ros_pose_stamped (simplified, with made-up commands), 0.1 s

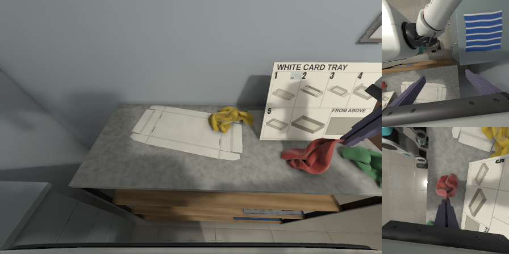R 369 -454 1050, 0 0 -100, 100 -9 0, 3. L 217 303 1342, 0 0 -100, 0 100 0, 128. Base. Head 0 49. Camera 148 0 1356, 66 0 -75, 0 -100 0
right_pose: {position: {x: 0.3688, y: -0.4543, z: 1.0505}, orientation: {x: 0.738, y: 0.675, z: -0.003, w: 0.001}}
right_gripper: {position: 0.0025}
left_pose: {position: {x: 0.2168, y: 0.3026, z: 1.3416}, orientation: {x: 0.000, y: 1.000, z: 0.000, w: 0.000}}
left_gripper: {position: 0.1280}
base: {forward: 0.0000, left: 0.0000, turn_left: 0.000}
head: {pan: 0.000, tilt: 0.848}

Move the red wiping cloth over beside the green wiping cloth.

right_pose: {position: {x: 0.3676, y: -0.4655, z: 1.0207}, orientation: {x: 0.729, y: 0.684, z: -0.003, w: 0.001}}
right_gripper: {position: 0.0052}
left_pose: {position: {x: 0.2168, y: 0.3027, z: 1.3416}, orientation: {x: 0.000, y: 1.000, z: 0.000, w: 0.000}}
base: {forward: -0.0002, left: -0.0001, turn_left: 0.000}
head: {pan: 0.003, tilt: 0.847}
